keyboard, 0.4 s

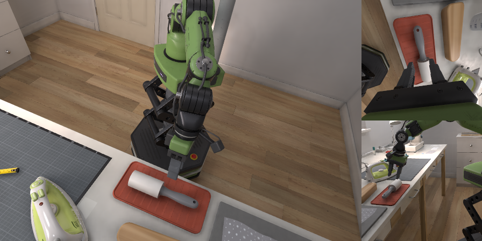R 50 548 313, -11 95 -29, -34 -31 -89, 39. Camera 1432, 9 74 67, 99 -12 0

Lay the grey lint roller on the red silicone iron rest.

esc
